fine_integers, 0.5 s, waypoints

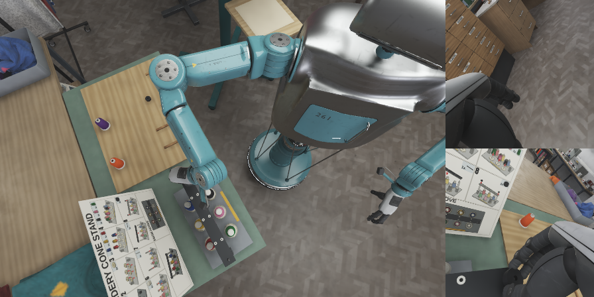R 436 -429 186, 0 0 -100, 3 -100 0, 18, tips 13 30 124, 23 63 125, 4 63 125. L 295 325 -14, 0 0 -100, -100 0 0, 96, tips 15 12 123, 21 -106 124, 4 -106 125. Base. Camera 506 -249 928, -29 -11 -95, -28 96 -3
43604,-42909,18640,31397,514,-12,1777,1320,3041,12402,2276,6305,12495,393,6331,12464,29457,32475,-1436,22212,-22212,-2,9600,1517,1195,12311,2120,-10563,12425,410,-10616,12531,0,0,0

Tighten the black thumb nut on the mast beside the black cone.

43599,-43006,18543,31360,-1104,28,296,2267,5955,11200,2038,4539,11816,495,5288,12019,29444,32454,-1430,22214,-22215,0,9600,1517,1195,12311,2121,-10562,12425,410,-10615,12531,2,0,1
